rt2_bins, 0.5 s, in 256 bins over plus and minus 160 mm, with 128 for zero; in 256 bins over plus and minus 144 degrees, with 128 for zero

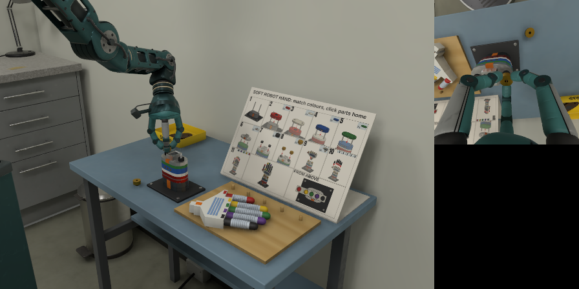R 477 -104 133, 0 -1 -100, 88 48 0, 18, tips 0 -17 151, 15 9 151, -15 9 152. Base. Camera -506 -655 590, 86 34 -38, 37 -93 -1

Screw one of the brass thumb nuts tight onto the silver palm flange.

0 128 128 128 128 128 75 250 128 128 128 128 128 128 128 128 128 128 128 128
